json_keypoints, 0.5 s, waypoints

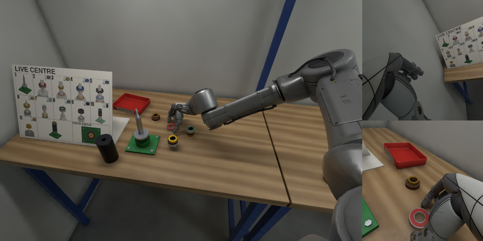R 690 -188 17, 0 39 -92, 100 0 0, 33, tips 13 17 134, 17 85 136, 7 47 80, -11 43 71. L 459 523 501, 0 0 -100, -100 0 0, 104, tips 9 10 133, 25 -112 135, 7 -113 135, -11 -113 131. Base. Head -20 41. Camera 133 -28 558, 70 -26 -66, -34 -94 0
{"right": {"points": [689.9, -234.1, 127.7, 663.0, -187.7, 17.1, 716.3, -187.5, 17.0], "thumb": [13.0, 16.5, 133.9], "index": [16.5, 85.3, 135.7], "middle": [6.7, 46.7, 80.2], "ring": [-10.7, 43.5, 71.0]}, "left": {"points": [459.5, 523.3, 620.8, 397.5, 523.2, 500.9, 521.2, 523.2, 500.7], "thumb": [8.8, 9.9, 133.1], "index": [24.9, -112.5, 134.8], "middle": [6.5, -112.6, 135.3], "ring": [-11.4, -113.2, 131.3]}, "base": [0.0, 0.0, 0.000], "head": [-0.351, 0.724]}

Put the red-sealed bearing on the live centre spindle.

{"right": {"points": [689.5, -233.5, 124.1, 670.6, -187.4, 13.3, 708.3, -187.3, 13.3], "thumb": [15.0, 27.8, 134.0], "index": [16.5, 75.9, 134.7], "middle": [6.7, 46.7, 80.3], "ring": [-10.8, 43.3, 70.4]}, "left": {"points": [459.9, 522.6, 621.0, 397.9, 522.6, 501.1, 521.6, 522.6, 500.9]}, "base": [0.0, -0.1, 0.000]}
